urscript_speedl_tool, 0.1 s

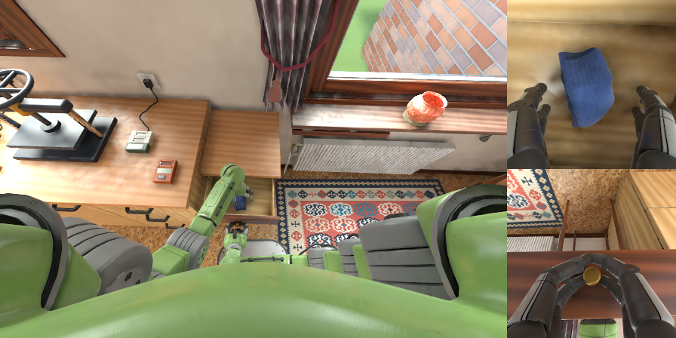R -72 889 146, 1 75 67, -100 0 2, 0, tips 18 -6 145, 18 4 146, -18 13 146, -18 -13 145. L -80 898 302, 0 100 0, -100 0 4, 126, tips 18 74 147, 18 -74 146, -18 -74 146, -18 74 147. Base. Camera 1543, 0 89 45, 100 0 0

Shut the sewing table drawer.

speedl(in_tool([0.000, 0.000, 0.000, 0.00, 0.00, 0.00]), a=5) # right
rq_move(255) # right
set_thumb([0.000, 0.000, 0.000]) # right
set_index([0.000, 0.000, 0.000]) # right
set_middle([0.000, 0.000, 0.000]) # right
set_ring([0.000, 0.000, 0.000]) # right
speedl(in_tool([0.000, 0.000, 0.000, 0.00, 0.00, 0.00]), a=5) # left
rq_move(0) # left
set_thumb([0.000, 0.000, 0.000]) # left
set_index([0.000, 0.000, 0.000]) # left
set_middle([0.000, 0.000, 0.000]) # left
set_ring([0.000, 0.000, 0.000]) # left
set_base([0.000, 0.000, 0.00])
